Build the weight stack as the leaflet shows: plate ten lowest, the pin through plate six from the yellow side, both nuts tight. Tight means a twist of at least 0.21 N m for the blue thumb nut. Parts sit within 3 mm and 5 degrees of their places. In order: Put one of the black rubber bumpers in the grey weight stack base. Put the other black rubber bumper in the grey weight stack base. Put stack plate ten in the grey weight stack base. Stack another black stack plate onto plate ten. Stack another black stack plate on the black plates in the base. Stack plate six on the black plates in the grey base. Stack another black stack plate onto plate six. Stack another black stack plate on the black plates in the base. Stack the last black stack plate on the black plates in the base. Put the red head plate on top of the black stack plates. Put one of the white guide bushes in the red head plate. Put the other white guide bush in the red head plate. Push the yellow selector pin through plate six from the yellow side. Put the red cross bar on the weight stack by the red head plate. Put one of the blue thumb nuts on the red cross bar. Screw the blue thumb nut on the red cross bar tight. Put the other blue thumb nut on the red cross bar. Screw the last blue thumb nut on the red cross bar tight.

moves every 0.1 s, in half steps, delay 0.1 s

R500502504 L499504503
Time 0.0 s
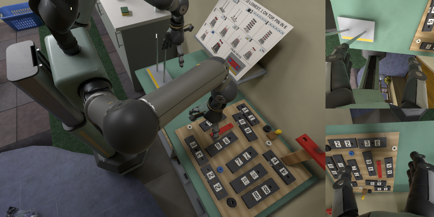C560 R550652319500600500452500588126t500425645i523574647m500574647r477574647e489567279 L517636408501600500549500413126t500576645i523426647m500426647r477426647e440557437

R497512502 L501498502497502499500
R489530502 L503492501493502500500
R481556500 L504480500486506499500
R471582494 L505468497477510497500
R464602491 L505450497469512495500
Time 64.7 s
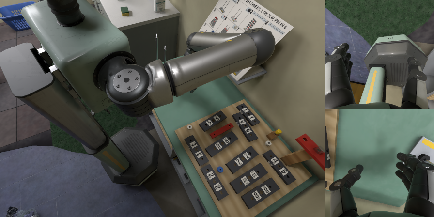C560 R538684394501600501418500557076t500453645i523545647m500546647r477545647e563571343 L365808408494598481588514545126t500576645i523426647m500426647r477426647e383664418

hold
R502504499
R511506484500502500500
R528508462500506500500
R547512439500508500500e530514395
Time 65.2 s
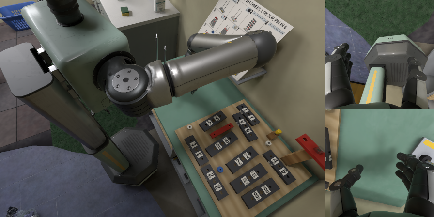C560 R541684390501600501419500558076t500453645i523545647m500546647r477545647e565571339 L365808408494598480588514545126t500576645i523426647m500426647r477426647e383664418

R559516420500510500500e531524369
R566518409500510500500e524534350
R569518405500512500500
R571520401498512501500e500528348
R571518404497512499500e491524356
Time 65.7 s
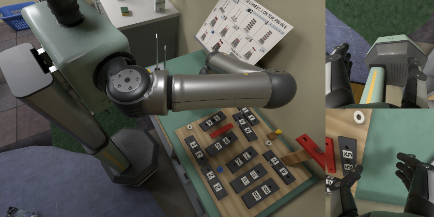C560 R558688365500600501425499566076t500453645i523545647m500546647r477545647e570579307 L365808408494598480588514545126t500576645i523426647m500426647r477426647e383664419

R567518406499512498500
R568516408499512498500
R565518407499512498500
R566518409500512500500e462518394
R567518406498512501500
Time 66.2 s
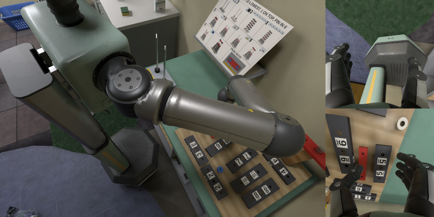C560 R576693338500600501433500574076t500453645i523545647m500546647r477545647e564583280 L365808408494598480588514545126t500576645i523426647m500426647r477426647e383664418

R568518403497512499500
R569518405499510498500
R568518403500510500500
R566516404500512500500
R564516408499512498500
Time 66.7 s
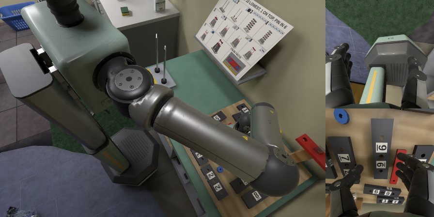C560 R595697311500600501441499581076t500453645i523545647m500546647r477545647e557585265 L365808408494598481588514545126t500576645i523426647m500426647r477426647e383664418

R564516408497512499500
R564516405498512501500
R565516403500512500500
R559516408499510498500
R548512424499508498500
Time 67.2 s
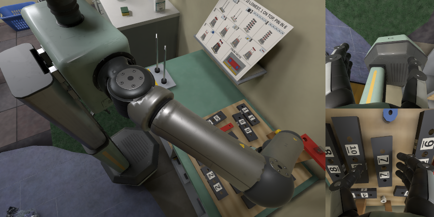C560 R612701285500600500450499587076t500453645i523545647m500546647r477545647e555587262 L365808408494598481588514545126t500576645i523426647m500426647r477426647e383664418

R534508447
R520504474499502498500
R508502493
hold
hold
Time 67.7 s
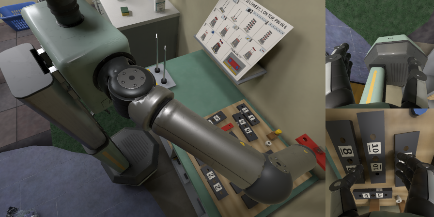C560 R617702277501600500452500587076t500453645i523545647m500546647r477545647e556588264 L365808408494598480588514545126t500576645i523426647m500426647r477426647e383664418

R493506509504500502500
R489510516510502505500
R485516525518502510500
R479520531523500514500
R481524530522500513500
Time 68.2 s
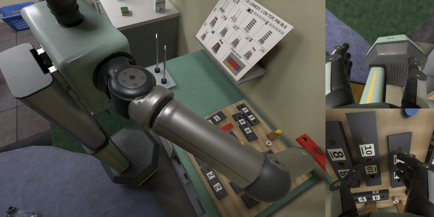C560 R614705281494599512453486587075t500453645i523545647m500546647r477545647e557590265 L365808408494598481588514545126t500576645i523426647m500426647r477426647e383664418

R486528523517500509500
R489526513
R494520506
R496512505
R495508508
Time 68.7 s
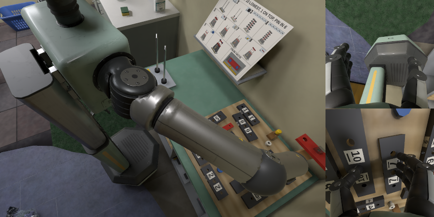C560 R613710284490598519453479586076t500453645i523545647m500546647r477545647e558593268 L365808408494598481588514545126t500576645i523426647m500426647r477426647e383664418

R492506514501502502500
R488504523
R482504532501500502500
R478502541t500506501
R476500545t500511501
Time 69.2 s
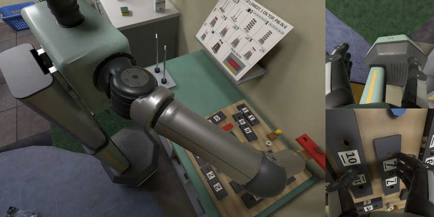C560 R611710287490598519454479586085t500443644i523545647m500546647r477545647e557592266 L365808408494598481588514545126t500576645i523426647m500426647r477426647e383664418

R476498545t500515501
R480500540t500517501
R485500533t500519501
Rt500520501
Rt500522501
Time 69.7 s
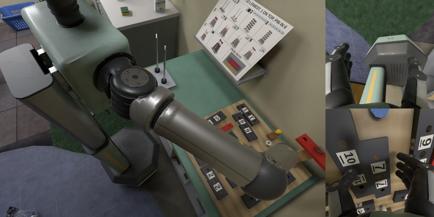C560 R607710293490598519454479586084t500444644i523545647m500546647r477545647e557592266 L365808408494598481588514545126t500576645i523426647m500426647r477426647e383664418

R497498511t500523500
R500498504t500523500
R505500497t500523499
R509498488t500521498
R514498480t500518498
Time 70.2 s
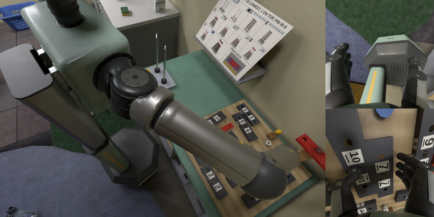C560 R609710290490598519454478586071t500458646i523545647m500546647r477545647e557592266 L365808408494598480588514545126t500576645i523426647m500426647r477426647e383664418

R518498475t500513498e510504517
R518498473t500506498
R515500475t500498500
R511504479t500493501
R507506484t500487502
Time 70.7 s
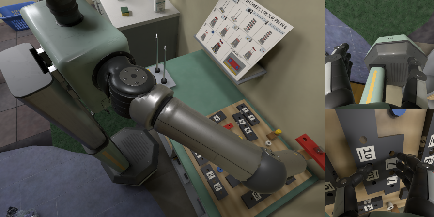C560 R613709285490597520454477586051t500477641i523545647m500546647r477545647e558592268 L365808408494598480588514545126t500576645i523426647m500426647r477426647e383664418

Rt500482503
R499506494t500478503
R496502498t500473503
R496496500t500471503
R500486496495502499500t500468502
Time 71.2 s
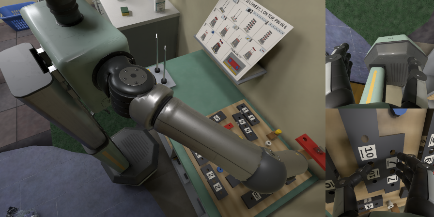C560 R612708286490597520453477586058t500470642i523545647m500546647r477545647e558592268 L365808408494598480588514545126t500576645i523426647m500426647r477426647e383664418

R503480486491500496500t500467500
R507478484483500491500t500481499
R511476479476500487500t500501501 L498514504
R511482479477500488500t500509501
R511490479481500492500t500511501
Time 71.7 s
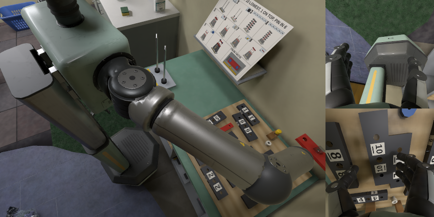C560 R615703279498600505453495588083t500445644i523545647m500546647r477545647e556588263 L365808408494598480588514545126t500576645i523426647m500426647r477426647e383664418

R508496486490500495500
R503498493
hold
R499500503
hold
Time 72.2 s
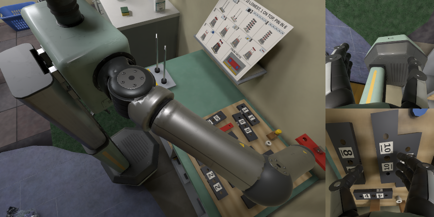C560 R617702276501600500452500588076t500452645i523545647m500546647r477545647e555588263 L365808408494598481588514545126t500576645i523426647m500426647r477426647e383664418

hold
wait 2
R496500505
R496498505
hold
hold
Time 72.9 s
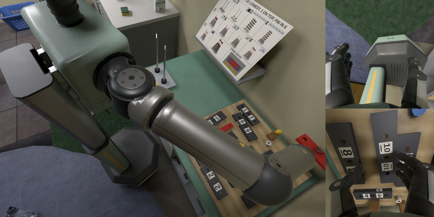C560 R616702277501600500452500588076t500452645i523545647m500546647r477545647e555588263 L365808408494598480588514545126t500576645i523426647m500426647r477426647e383664418

hold
R493504511502500503500
R487508522506500506500
R479512536513498506500
R472516547518496510500
R467518550521496511500
